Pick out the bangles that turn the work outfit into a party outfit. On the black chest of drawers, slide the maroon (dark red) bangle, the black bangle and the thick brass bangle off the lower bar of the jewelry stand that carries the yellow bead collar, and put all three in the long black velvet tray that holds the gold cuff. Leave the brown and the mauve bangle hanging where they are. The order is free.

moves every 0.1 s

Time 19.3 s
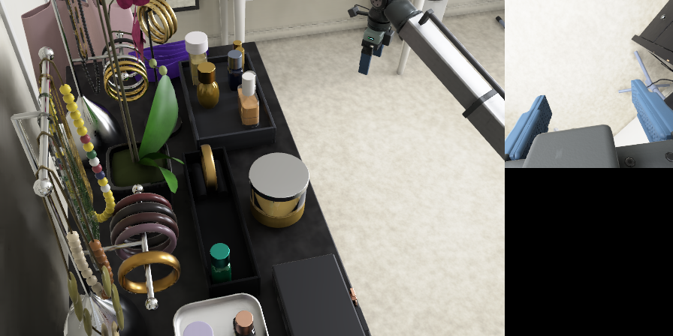C548 R590760590498600499449498414094e606711572

hold
R498496494501497501500
R495490486502493501500
R491483476504489502500
R488478468505485503500
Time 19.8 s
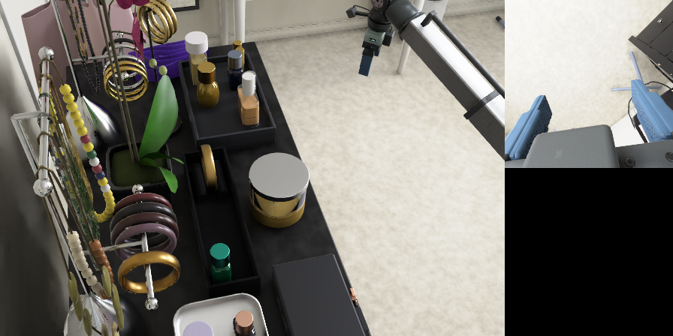C548 R587755583495600503459501409094e605708565

R487474464506483504500
R486473463506482504500
R488473464506482504500
R487474463506482504500
R487472463507482503500
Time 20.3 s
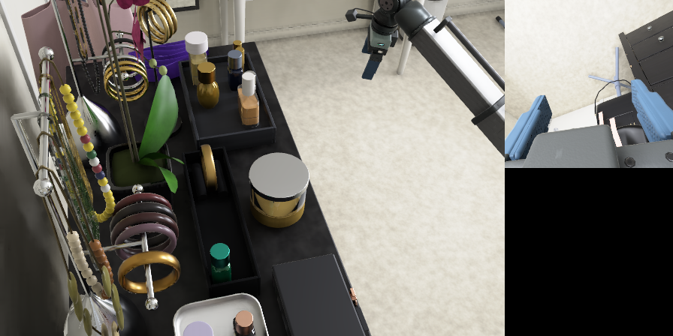C548 R581742565487598511488509401094e604696543

R486473463507483503500
R487472463507483503500
R487473465507483503500
R487472464507482503500
R487472463508482503460
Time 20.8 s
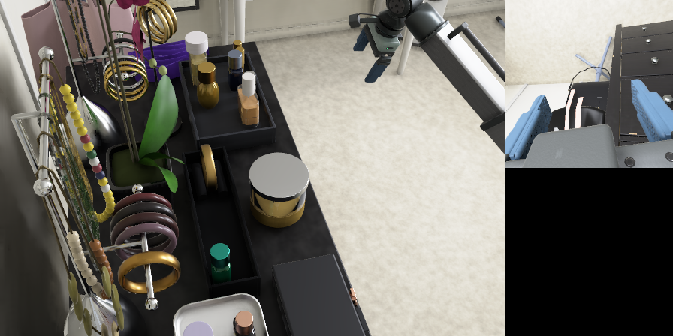C548 R573725543475595519523525406094e604684521

R488473464508483503460
R487472463508482503460
R487473464507483503500
R487472463508483502460
R488473464508483502460
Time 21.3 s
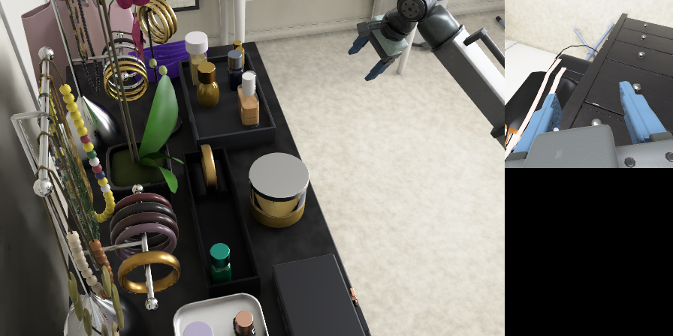C548 R566710524464590524549540423065e604674501

R487473463508483502463
R487474464508483502500
R486473463509483503500
R486473463509483503500
R487474463509483502500
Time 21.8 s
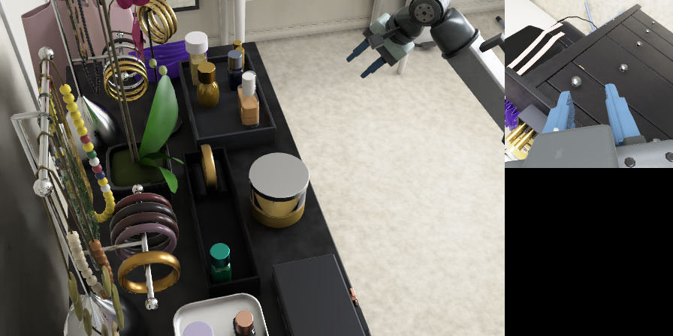C548 R559696504453585525568553449034e603664482

R486473461509483502500
R485474461509483502500
R486475462509483502500
R485476462509483502500
R485476461509483502500
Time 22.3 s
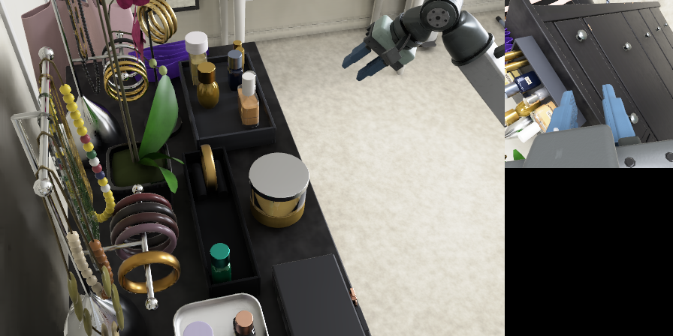C548 R552682483443579522577561482032e602655465

R485475460510483502500
R484476459510483502500
R483477461509484502500
R483478460509484501500
R483478459510483501500
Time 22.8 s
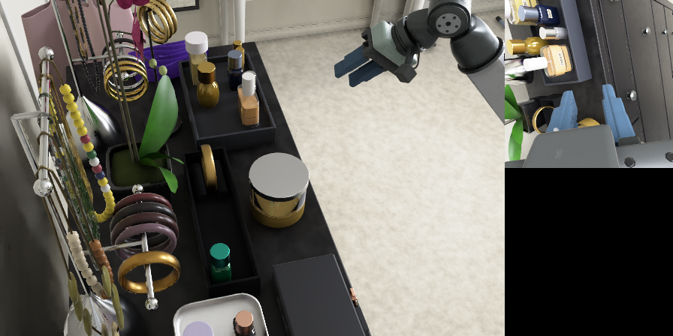C548 R543669461434573517575563518032e598646448

R482479457510483502500
R482480457510483502500
R481481457510483502500
R480481457510484502500
R480482456510484502500
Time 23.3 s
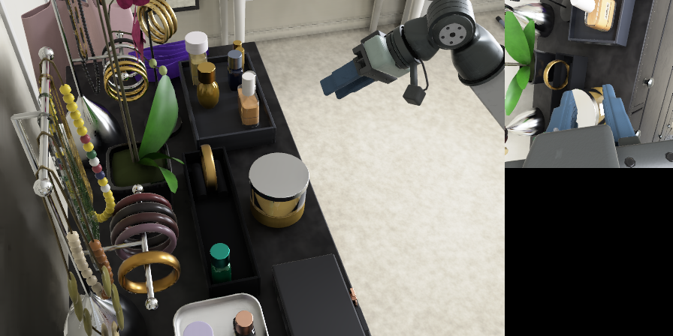C548 R533659438428568510563559551032e592638432

R480483456511484502500
R479485456511484502500
R477485454511484502500
R477487456510484501500
R477488454510484501500
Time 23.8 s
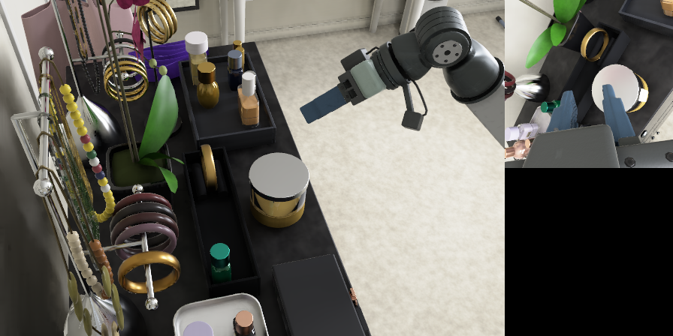C548 R521651414424565501542547578032e583632414

R476489454511484502500
R475491453511484502500
R474493454511484502500
R474493453511484502500
R474495453511485502500
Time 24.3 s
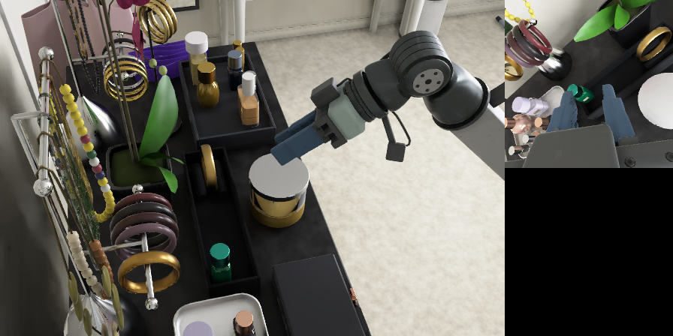C548 R508647389423563492515530594032e571628396

R473496452511485502500
R471497451512485502500
R471498452512485502500
R472500455511485503500
R474500458510486503500
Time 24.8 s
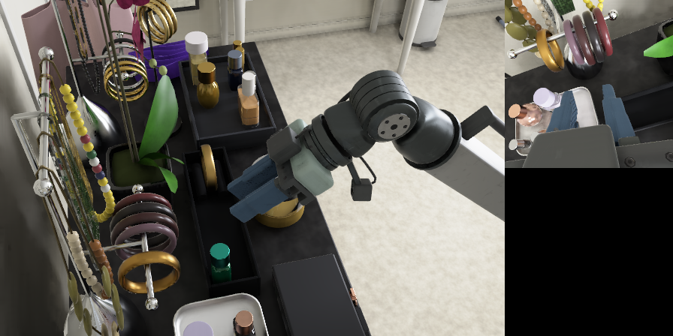C548 R493646363423562485487508599032e556626377

R478501465508489502500
R483501474506492501500
R491500486504496501500
R497500495
hold
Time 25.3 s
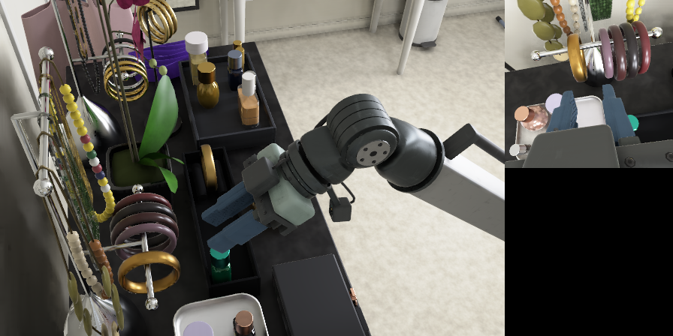C548 R487646354424563483478500597032e549626368

hold
R500501500
R494506496500499500500
R487511491
R482515488500499500500
R482516489500499500500
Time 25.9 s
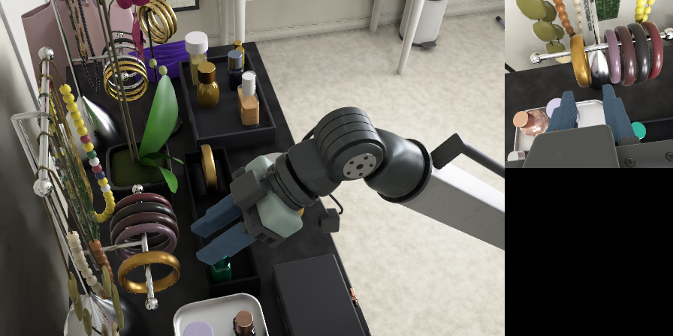C548 R482650351424563482476500597032e545630365

R484514492
R488510495
R490509496
R491508497
R494505499
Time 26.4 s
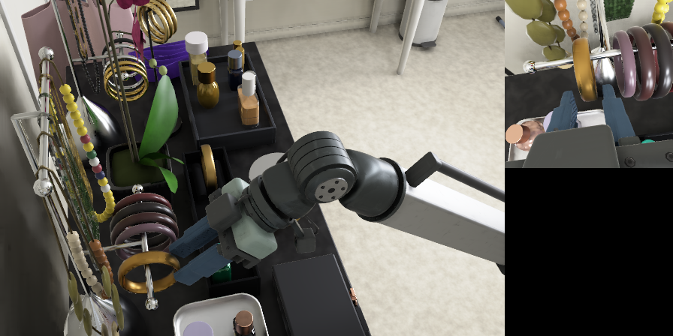C548 R475656348424563481476500597032e538635363

hold
hold
R501500500499500500468
hold
R500500500
